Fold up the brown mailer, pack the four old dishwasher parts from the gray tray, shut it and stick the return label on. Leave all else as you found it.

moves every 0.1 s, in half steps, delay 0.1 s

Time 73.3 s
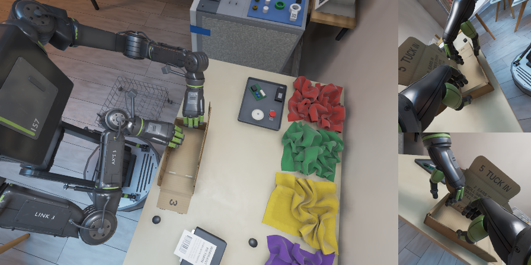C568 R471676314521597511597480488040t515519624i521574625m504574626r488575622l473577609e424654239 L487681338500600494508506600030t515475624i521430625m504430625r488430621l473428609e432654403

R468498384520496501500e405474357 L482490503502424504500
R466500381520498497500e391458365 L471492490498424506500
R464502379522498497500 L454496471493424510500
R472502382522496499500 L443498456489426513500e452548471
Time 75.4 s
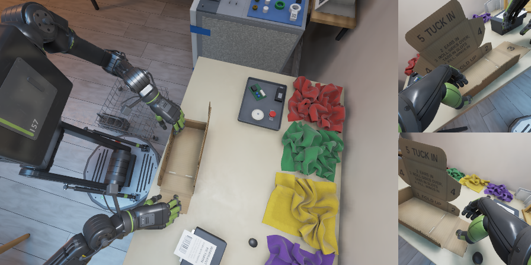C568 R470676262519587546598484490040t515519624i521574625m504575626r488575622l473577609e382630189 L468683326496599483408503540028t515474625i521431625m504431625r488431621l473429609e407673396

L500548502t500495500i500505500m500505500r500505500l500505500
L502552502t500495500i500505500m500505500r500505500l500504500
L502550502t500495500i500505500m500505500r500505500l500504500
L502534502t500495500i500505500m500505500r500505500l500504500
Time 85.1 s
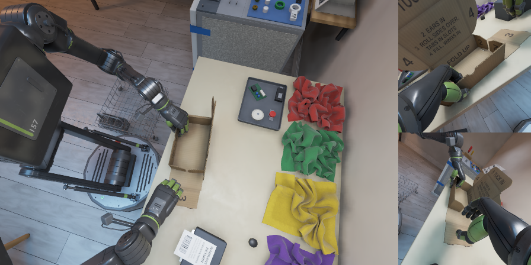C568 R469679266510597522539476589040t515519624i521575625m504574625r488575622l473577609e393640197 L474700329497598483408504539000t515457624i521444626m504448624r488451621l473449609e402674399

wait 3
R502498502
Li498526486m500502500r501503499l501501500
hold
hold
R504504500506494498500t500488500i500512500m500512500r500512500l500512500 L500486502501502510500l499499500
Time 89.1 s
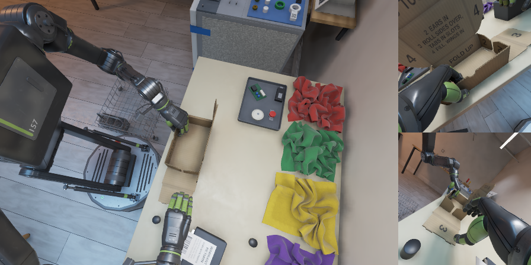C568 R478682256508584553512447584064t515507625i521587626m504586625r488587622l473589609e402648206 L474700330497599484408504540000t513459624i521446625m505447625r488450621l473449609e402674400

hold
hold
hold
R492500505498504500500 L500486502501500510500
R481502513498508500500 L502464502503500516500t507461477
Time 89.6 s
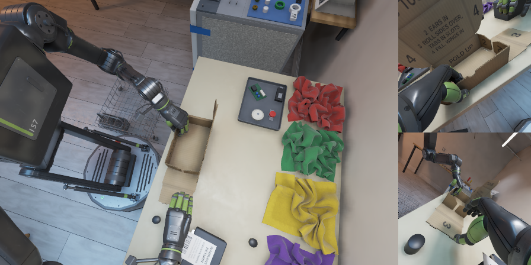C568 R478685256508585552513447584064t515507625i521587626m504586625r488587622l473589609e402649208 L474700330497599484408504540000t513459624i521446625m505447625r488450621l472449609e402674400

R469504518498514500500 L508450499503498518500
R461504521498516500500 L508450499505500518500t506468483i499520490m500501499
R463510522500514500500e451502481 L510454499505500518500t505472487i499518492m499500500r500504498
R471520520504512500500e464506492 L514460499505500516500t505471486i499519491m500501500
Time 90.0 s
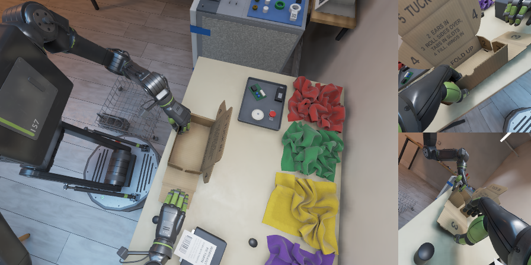C568 R472686260513586550521449583064t515507625i521587626m504586625r488587622l473589609e390650203 L475690329483598487409489540000t514458624i520445625m504446626r488450622l471449609e415670395

R483526517504506498500 L510476499503500510500t505472486m500502499r501505497l501499500
R493522512504502498500 L504490500t505473487i500519491
R498512506 Lr501505498l501500500
hold
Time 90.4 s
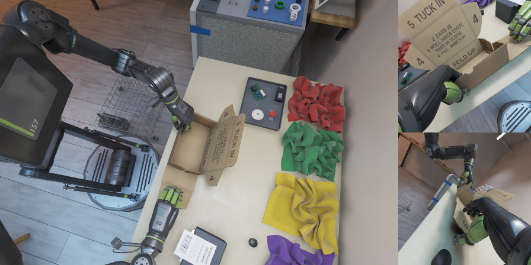C568 R469691263515584551524446581064t515507625i521587626m504586625r488587622l473589609e387652203 L477686329476596489410482539000t515458624i524445625m504446626r488449622l473448609e419668393

hold
Li494519491m500501500r501505497l497500500
R500498502
R499498512
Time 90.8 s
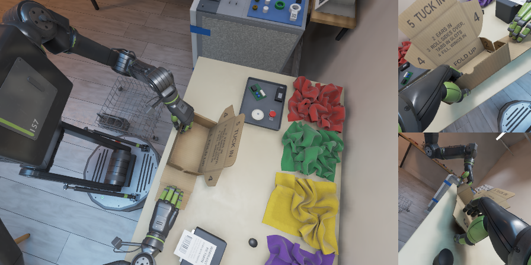C568 R469692263515584552524446581064t515507625i521587626m504586625r488587622l473589609e387652204 L477686329476596489410482539000t516458624i523444625m504446626r488449622l473448609e419668393

R498498526500504500500 Li502519492m500503499l501500500
R500498538500506500500 Lt505470485i503520491m500504498
R499498542500508500500 Lt505467481i503522489m501505497
R498490536 L496502502498500498500t505464479i501525487m501506497r501506497
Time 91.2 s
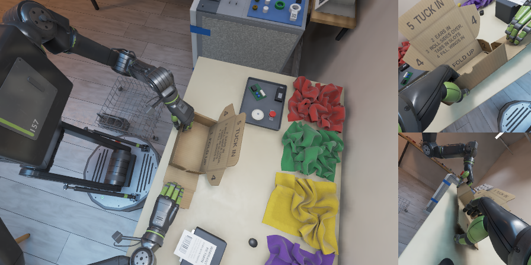C568 R469692267516584551526446580064t515507625i521587626m504586625r488587622l473589609e387653204 L477686329476596489410482539000t515457624i519444625m504446626r488449621l473448609e419668393

R498478524i500499500 L492508499496500494500t504467482i498524488m500504498r501505497l499500500
R505460522502502498500t501506500 L486520497495500490500t505464479i499525487m500505498r501506497
R510444527504504498500t501509500 L482532497495500486500
R516434535506504496500t502510500e518488495 L482538497493500484500m501506497
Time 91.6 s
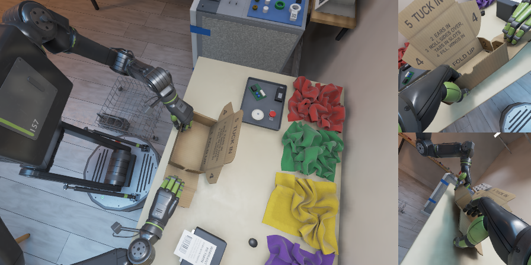C568 R470686273519584552529445578069t514502624i521586625m504586625r488587622l473589609e387653204 L476689330482597487409488539000t516457624i520445625m504446626r488449621l472448609e413671396

R519432539506504496500t501507500 L486540501495500484500t504464479
R521438547506504496500 L490540503495500484500t503467481i499523488m500505497r500505497
R524446560506504496500t500502501 L492540503497500486500t501473486i499520490m500503498r500503498
R526456568508504497500 L494530502499500492500t502469483i499522489m500503498
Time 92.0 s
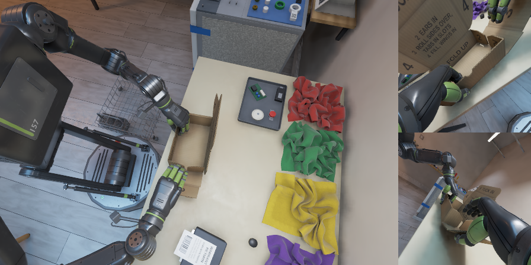C568 R474674280522581554530441575062t515509624i521586626m504586625r488587622l473589609e391651204 L474697330493598484408500539000t517457624i520445625m505447625r488451620l472448609e405673399

R525468570508506497500 Lt502465480i498524487m500504498
R522482568506506496500t500502500 L496512504t502463479i498525487l500501500
R520492563506506496500e530510528 L496510504500500502500
R506498524504502498500t500501500
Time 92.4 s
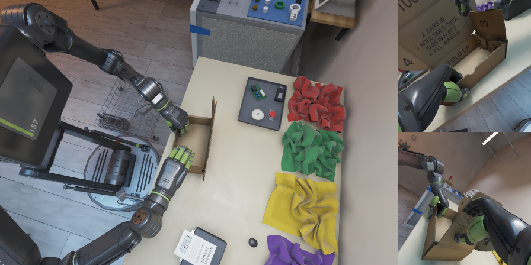C568 R479667294525577558531437571062t515509625i521586626m504586625r488587622l473589609e399654210 L474700329497599484408504540000t517457624i521445625m504447624r488452620l473449609e402674399

R483506457498496502500t500501500 Lt502464479m500504499l499500500
R466512408494492504500 L496510504
R461514393492492503500
R463514393492492503500
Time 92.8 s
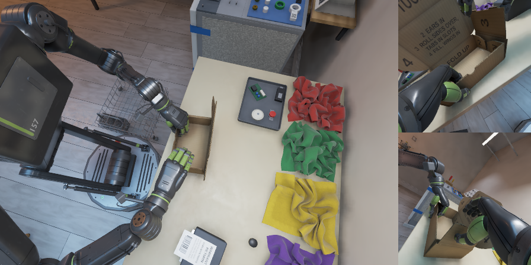C568 R477668289524578558530437572062t515509625i521586626m504586625r488587622l473589609e396652207 L474700329498599483408505540000t517457624i520444625m504447624r488452620l473449609e402674399

R465516395492490503500t500499500
R466524402490490503500t500498500e464470466
R468538412490492503500 Lt501464479r500501500
R476550436492494503500
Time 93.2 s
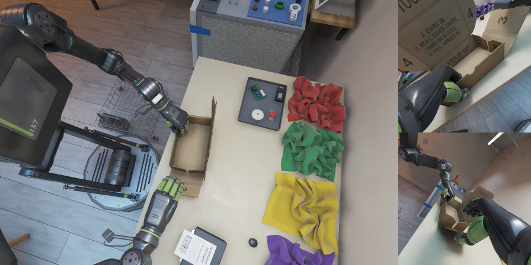C568 R470673266519582554527443578062t515509625i521586626m504586625r488587622l473589609e386647199 L474700329498599483408505540000t517457624i520444625m504447624r488452620l473449609e402674399

R490558473494496504500
R498546498
R500522506
R500504504498500500500
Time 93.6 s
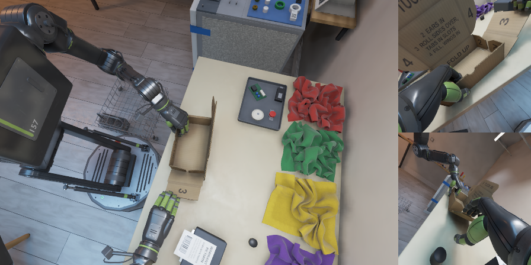C568 R467684257516585551526447581063t515508625i521586626m504586625r488587622l473589609e384648199 L474700329498599483408505540000t517457624i520444625m504447624r488451620l473449609e402674399

hold
Lt500464479l499501500
R502496496498496500500t500504500i500495500m500495500r500496500l500497500
R509490485498488500500
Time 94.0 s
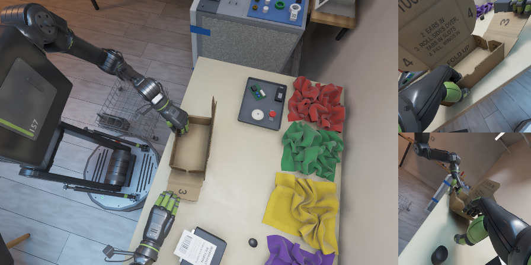C568 R467685258516585550526447581063t515508625i521586626m504586625r488587622l473589609e384648199 L474700329498599483408505540000t516457624i520444625m504447624r488451620l473449609e402674399

R518494477496482502500t500504500i500495500m500495500r500495500l500497500
R522506475492478501500t500504500m500497500r500496500l500496500
R519518481492482501500t500506500i500496500
R512524493492490501500t500502500i500499500
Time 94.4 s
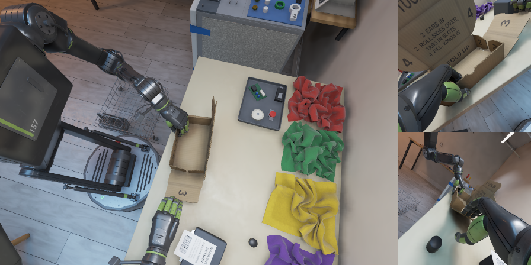C568 R470685253509587549516450585053t515512625i521580626m504580625r488581622l473584610e392648202 L474700329498599483408504540000t516457624i520444625m504447624r488451620l472450609e402674399

R506520500t500507499i500496499m500497499 Lt499464479
R502508504t500499500i500501500m500501501
Rm500503501
hold
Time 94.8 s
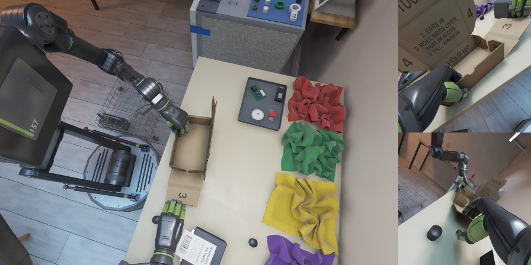C568 R472689251506588546512453587044t515518624i521577625m504576624r488580622l473582610e396649204 L474700329498599483408504540000t516457624i520444625m504447624r488451620l472450609e402674399

Rm500505501
R496500498
R493500488498500500500m499506502
R491504483494500502500
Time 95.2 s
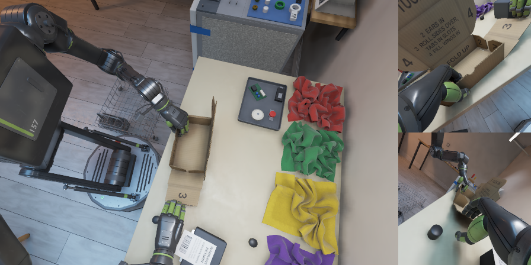C568 R472689251507588546512453588049t515515625i521579626m504579625r488580622l473582610e396649204 L474700329498599483408504540000t516457624i520444625m504447624r488451620l472450609e402674399

R491508485488500503500m500501500
R493508491488500501500m500498499 Lt498465480i499526487m501503500r500501500
hold
hold
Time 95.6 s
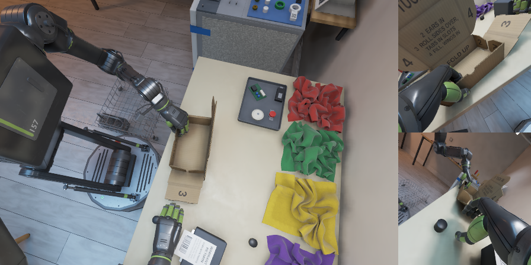C568 R470691247506591540513460591050t515515625i521579626m504581626r488580622l473582610e395647202 L474700329498599483408504540000t516457624i521444625m504447624r488451620l472450609e402674399

Rm500499500
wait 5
R502480502508502499500t500493500i500507500m500507500r500507500l500505500
R506464506518502497500
R514466529518504497500e508504507
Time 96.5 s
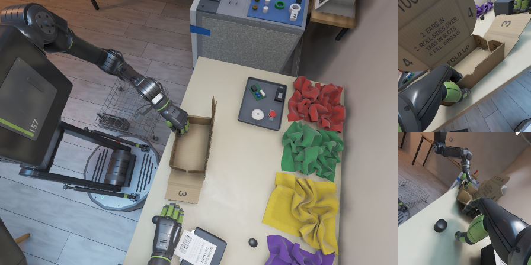C568 R470690247506590542513457589053t515513625i521581626m504581625r488582622l473584610e395647202 L474700329498599484408504540000t516457624i521444625m505448625r488451621l473450609e402674399

R524478556514504499500l500503500e519510517
R531490570510502499500e526516526
R531498576506502498500 Lt497465479m500502500l499501499
R529500578
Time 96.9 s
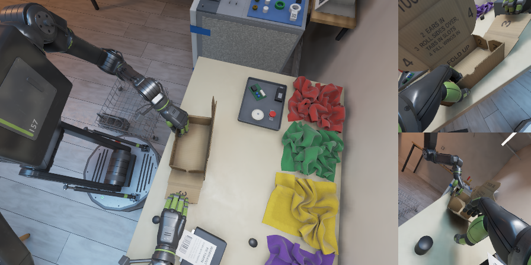C568 R475685257508585552514447584063t515508625i521586626m504586625r488587622l472589609e398649205 L474700329498599483408504540000t516457624i521444625m505448625r488451621l473450609e402674399

R525496576
R518480557504502498500
R512460537506504498500
R510448533508506499500
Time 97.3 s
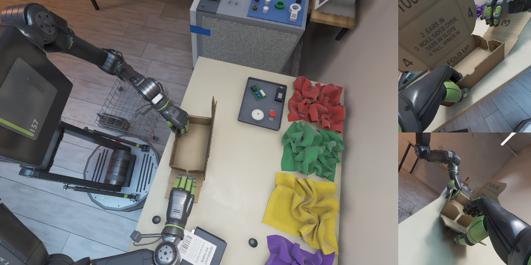C568 R481684272510584554515445582064t515508625i521586626m504586625r488587622l472589609e403653212 L474700329498599484408504540000t516457624i521444625m505448625r488451621l474451608e402674399

R511444541508506499500
R512446555506504498500e514494505
R512452565506504496500e517498511
R511464571508504497500e517506519
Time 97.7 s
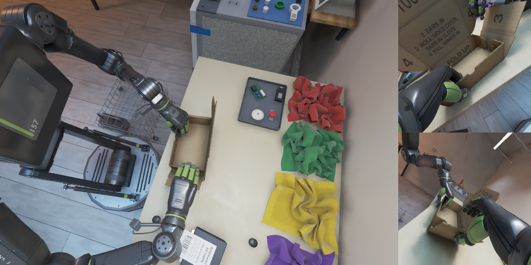C568 R483672281512581558518441579064t515507625i521586626m504586625r488587622l472589609e406652212 L474700329498599484408504540000t516457624i521444625m505447625r488451621l474451608e402674399

R509478573508504499500 Lt496465479i498526486l497500500
R509488573506506498500
R506496557506504498500
R495504490502500498500
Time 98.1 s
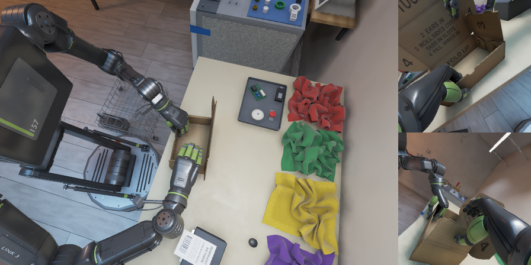C568 R486667296516577562519437575065t515506625i521586626m504586625r488587622l472589609e410654218 L474700329498599484408504540000t516457624i520444625m505447625r488451621l473451608e402674399

R481510421496494500500t501503500
R476514384492492501500t501503500
R476514380490492503500e473472452
R478514382490490503500t501501500e481466457
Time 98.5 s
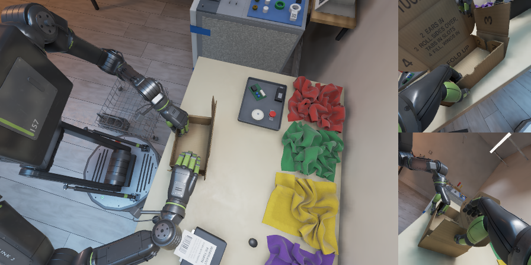C568 R483669281513579560517439577063t515508624i521586626m504586625r488587622l472589609e404651210 L474700329498599484408504540000t515457624i520444625m505447625r488451621l473451608e402674399

R479514386490490501500t500499500
R484510405490492501500t500499500 Li499527486l497499501
R488508431492494501500
R492504463
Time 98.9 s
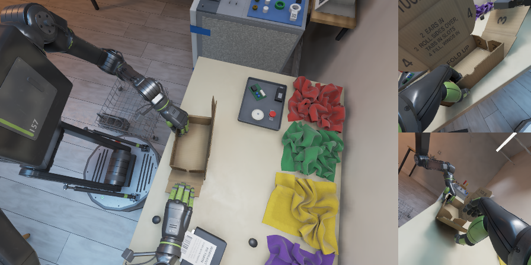C568 R479673260509583555513444582063t515508624i521586626m504586625r488587622l472589609e402647205 L474700329498599484408504540000t515457624i520444625m505447625r488451621l472450608e402674399

R497500490498498502500
hold
hold
R494514498500500500500t500505500i500496500m500495500r500496500l500496500
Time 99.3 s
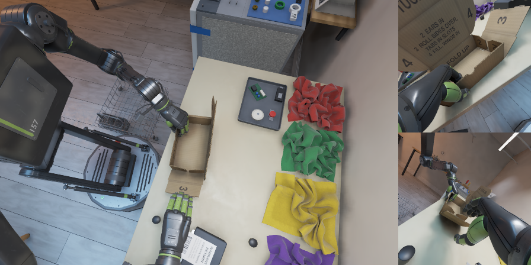C568 R478673255508584554512446583064t515508624i521586626m504586625r488587622l472589609e402646205 L474700329498599483408504540000t515457624i520444625m505447625r488451621l472449609e402674399

R488532493502500500500
R488552497504500498500i500496500m500495500r500496500l500496500
R494560506504498498500t500503500m500499500r500496500l500497500 Lt496465480l499501499
R506550528504498500500t500513498i500493499m500497499
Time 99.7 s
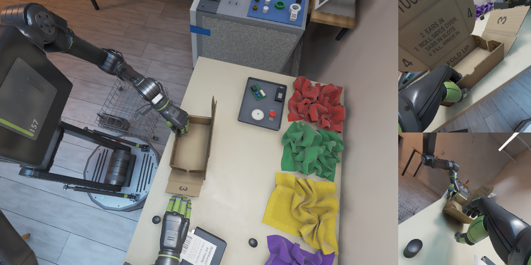C568 R477680254508583555512444582055t515512624i521582626m504581625r488583622l473585609e400648206 L474700329498599484408504540000t515457624i520444625m505447625r488451621l472449609e402674399

R521528549504500500500t500504500i500497500m500498500
R524502556t501512498i500492499m500496500e523506522
R520488561t500494501i500502500m500503502e521500513 Lt496464479i499528485r501502500l501498501
R518468557m500503501e516496507
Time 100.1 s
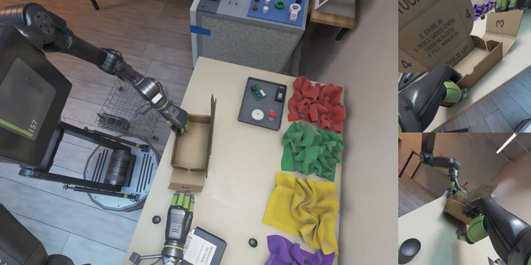C568 R480686261508580559511441580041t515521624i521576625m504577624r488580622l473582609e404652212 L474700330498599484408505539000t515457624i520444625m505448625r488452620l471450608e401674400

R512464557t499492501e512498507
R508470557502500498500e511502511
R506480555504500498500
R506490557506500498500
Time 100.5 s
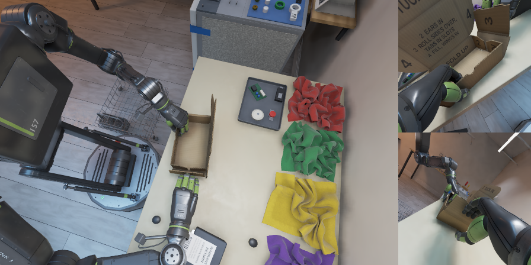C568 R483680274508581558511441580050t515514625i521579625m504579625r488580622l473582609e407652214 L474700330498599483408504539000t515458624i520444625m505448625r488452621l472448609e401674400

R506498559508500499500
R506506559512500499500
R507514553512500499500
R505520542500500500500m500499500
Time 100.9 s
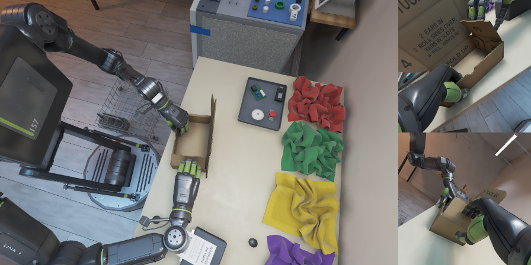C568 R485679286508577563510436576050t515514625i521578625m504580625r488580622l473582609e410655220 L474700330498599483408504539000t515458624i520444625m505448624r488452621l472448609e401674400

R502524532486500501500i500501501
R501526522478500503500m500502501
R501526512476500502500
R502516504484500501500
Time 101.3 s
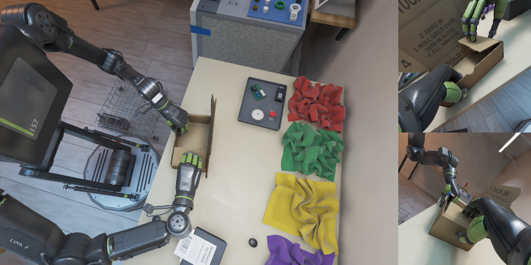C568 R486684293508581558511441580050t515514625i521580626m504578625r488580622l473582609e412656223 L474700330498599483408504539000t515458624i520444625m505448624r488452621l472448609e401674400

hold
hold
hold
R503504508492498501500t500505500i500494500r499495500l500496500
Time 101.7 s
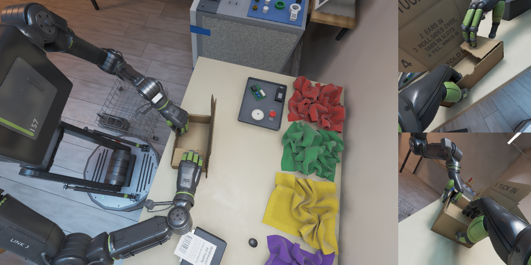C568 R486686293507585552511447584051t515514625i521580626m504580626r488580622l473582609e413655223 L474700330498599483408504539000t515458624i520444625m505448624r488452621l472448609e401674400

R509510517486496503500
R509510515482496503500t500505500i500499500r500494499l500496500
R503510508482498503500t500509499i500497499m500497499r500496499l500495500e518482499
R500510506484498501500t499509499
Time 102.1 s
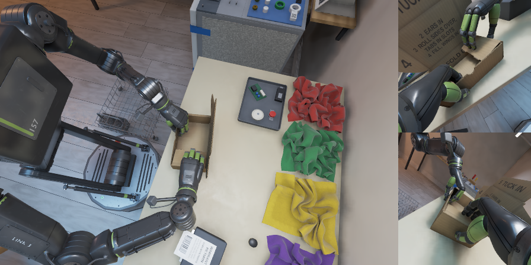C568 R487688295505589545510455589048t516515625i521576626m504580626r487575622l473578609e417653225 L474700330498599483408504539000t515458624i520444625m505448624r488452621l472448609e401674400

R500512504484500501500
R500512504484500501500i500497500
R500510502484500503500t499505499
R500510502482500503500
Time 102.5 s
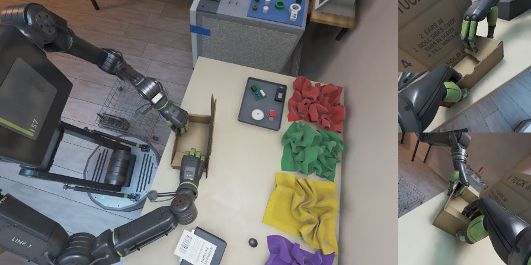C568 R487690294504594533511467594042t516519624i521574625m504577625r487573621l472574609e419650224 L474700330498599483408504539000t515457624i520444625m505448625r488452621l472448609e401674400

R498510502482500501500t499505499i500496499m500498500r500497500l500498500
R498510502484500501500t499505500i500496499l500497500
R498510500484500503500i500496500m500498500
R498510500482498503500t500504500r501500500
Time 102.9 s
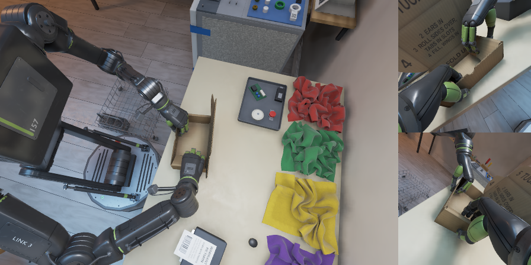C568 R487692294502598521511479597037t515522624i521571625m504576625r487571621l472572609e422648224 L474700330498599483408504539000t515458624i520444625m505448624r488452621l472448609e401674400

R498508498486498501500t500505499i500497500m500498500l500498500
R498504496504500498500t500506499i500496499m500497500l500498500
R497500492524500498500t500507499i500495499m500497500l500498500
R497498490536500496500t501507499i500494499m500497500
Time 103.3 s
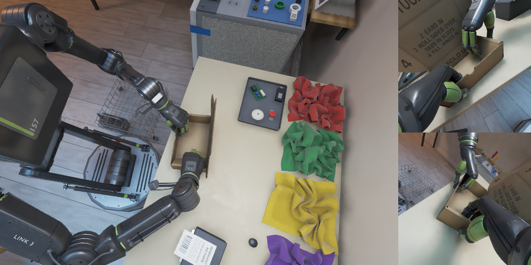C568 R487693293502599517511483598031t515525623i521570625m504573625r488570621l472570609e421648224 L474700330498598483408504539000t515458624i520444625m505448624r488452621l472448609e401674400

R497498490538500497500t501508499i499493499l500498500
R497500490536502496500t501509499i499492499m500497500
R499500492534502496500t501510498i499491498r499499500l500498500
R498500494530500496500t502511497i500489497m500496499l500498500
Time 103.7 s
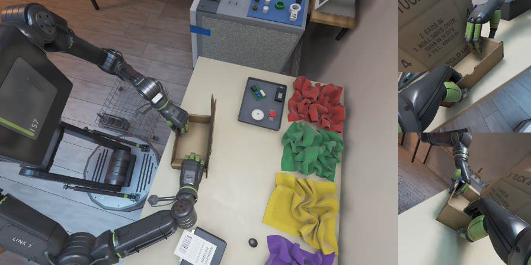C568 R487693292504591542511458590025t514529623i521568625m504570625r488570621l472568609e416654224 L474700330498599483408504539000t515458624i520444625m505448624r488452621l472448609e401674400

R498500496526500496500t502512497i500489498m500496499
R498498500516500497500t502512497r500499500l501497499
Rt502513497l501496499e500498500
R498498502t502514496i500491497m500498499r500499500
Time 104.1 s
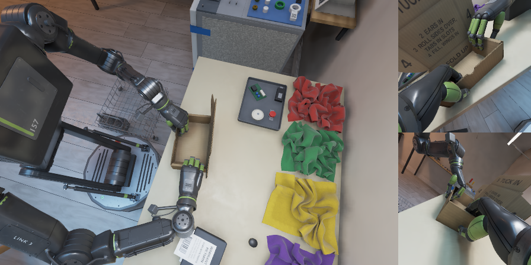C568 R487693291506584554509445583020t515531623i521564625m504566624r487569621l472568610e414656226 L474700330498599483408504539000t515458624i520444625m505448624r488452621l472448609e401674400

Rt502515496r500498500l500497500
Rt502516495i500490497
Rt502517495m500498500r500498500
R499498508488500501500t502518494r500498500l501496499
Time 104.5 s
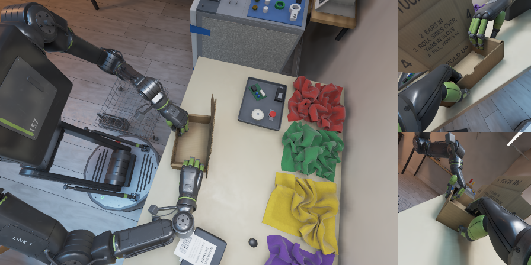C568 R487693291506584554509445583018t515531623i521564625m504566624r487567621l472568610e414656225 L474700330498599483408504539000t515458624i520444625m505448624r488452621l472448609e401674400

R501496514462500505500t502519494i499489496m500497499
R501498518445498506500t503522493i499486496m500495499r500498500
R499502520441498506500t503523492r500498500l500498500
R499502514462500503500t503526490i499486496m500496499r500498500
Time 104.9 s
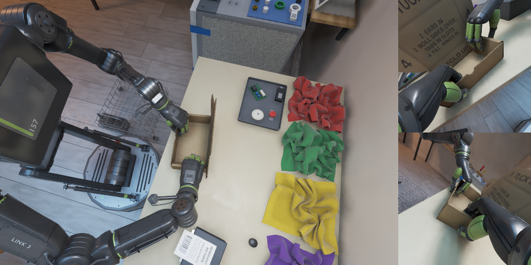C568 R487693292503596528510472595017t515531624i521562625m504563623r487565621l473564609e419650224 L474700330498599483408504539000t515458624i520444625m505448624r488452621l472448609e401674400

R500502506496502500500t503528489i499486495m500496499r500497499
R498502500522500497500t503530488
R496500496532500496500t504532487r500498500l500499500
R496500496534500496500
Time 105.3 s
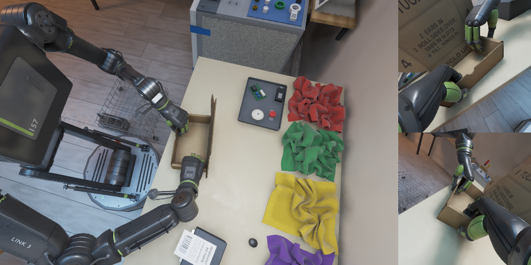C568 R487693292503596528511472596016t515530624i521561625m504562624r487563621l473564609e420648223 L474700330498599483408504539000t515458624i520444625m505448624r488452621l472448609e401674400

R498500496536500496500t504532486i499484494m500495498r501497499
R498500498534500496500i499482493m500493497r501495498
R498498498530502496500
R498496500522502497500t505532486i500480492m501492496l500496499
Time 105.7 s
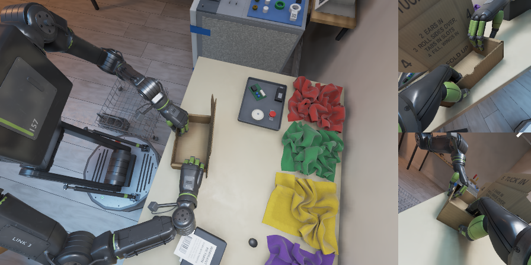C568 R487693291505587549509451587015t514533623i520563625m504564625r488564622l472566609e416654225 L474700330498599483408504539000t515458624i520444625m505448624r488452621l472448609e401674400

hold
R500496506t505532485r500495498
hold
Rt505533484i500482493m500494498
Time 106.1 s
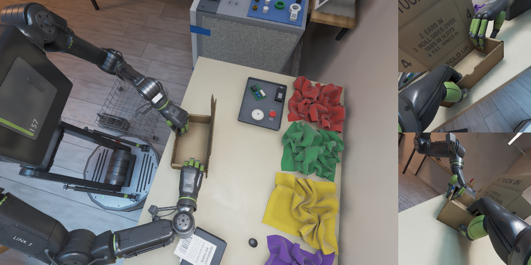C568 R487693291505584554509446584011t514534623i520560625m505561623r487562621l472567609e415656226 L474700330498599483408504539000t515458624i520444625m505448624r488452621l472448609e401674400

R499494510490500499500e507488490
R501494518464500504500
R501496522447500507500
R501500522443500506500i499484493l500497500
